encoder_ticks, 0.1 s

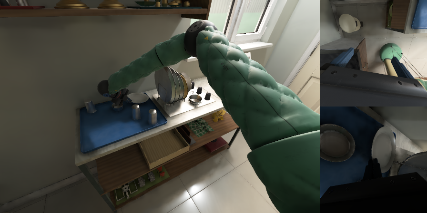R joints 106 5 -126 87 -104 81 40, 875 42 67, 44 -47 -76, 52 -56 65, 2. L joints 93 97 -69 132 -74 108 -142, 444 529 309, 0 0 -100, 0 -100 0, 110. Torso joints 639. Base. Camera 146 -11 571, 77 -17 -62, -21 -98 1
3258,2107,620,3034,860,2974,2506,2,3108,3151,1262,3552,1206,3274,429,110,639,0,0,2048

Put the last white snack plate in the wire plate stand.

3266,2117,626,3046,867,2976,2504,0,3108,3151,1263,3552,1206,3274,429,110,640,0,0,2048
